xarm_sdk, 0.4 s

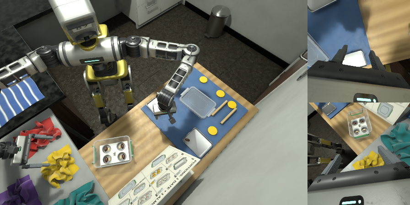R 511 -226 199, -1 71 -71, 100 1 0, 110. L 392 328 117, 1 0 -100, 1 -100 0, 66. Base. Camera 725 230 960, -45 6 -89, 15 99 -1
right.set_servo_cartesian([510.5, -226.3, 198.9, 180.0, -45.1, 90.7])
right.set_gripper_position(850)
left.set_servo_cartesian([391.6, 328.3, 116.7, 179.9, -0.4, 0.6])
left.set_gripper_position(510)
base.move(0.0, 0.0, 0.0)

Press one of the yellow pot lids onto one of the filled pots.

left.set_servo_cartesian([345.3, 410.8, 111.1, 180.0, -0.2, 0.6])
base.move(-0.1, 0.0, 0.0)
